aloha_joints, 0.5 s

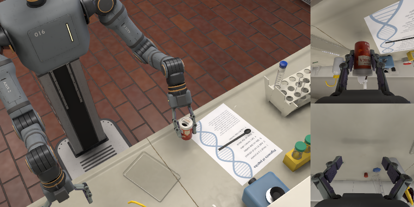R joints 44 0 82 0 -111 0, 642 -217 1017, 27 -1 -96, 0 100 -1, 106. L joints 11 23 114 32 -83 -7, 575 248 974, 61 -20 -77, 32 95 1, 41. Torso joints 739. Camera 1173 -160 2029, -56 28 -78, 53 84 -8
[0.191, 0.406, 1.992, 0.559, -1.452, -0.116, 0.39, 0.775, -0.001, 1.434, -0.006, -1.930, -0.002, 1.00, 0.739]

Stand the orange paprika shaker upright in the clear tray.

[0.463, 0.012, 1.675, 0.598, -1.701, -0.819, 0.32, 0.775, 0.000, 1.435, -0.004, -1.931, -0.002, 1.00, 0.739]
